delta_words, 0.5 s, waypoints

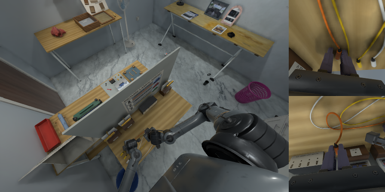R 22 842 78, -24 94 26, -73 0 -68, 11. L -158 963 -41, -32 94 -11, 33 0 -95, 22. Base. Camera 979, 0 90 43, 100 0 0

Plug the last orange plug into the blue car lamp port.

R away 1 close 11 L up 1 near 1 tipaway 0 close 22 B500500500
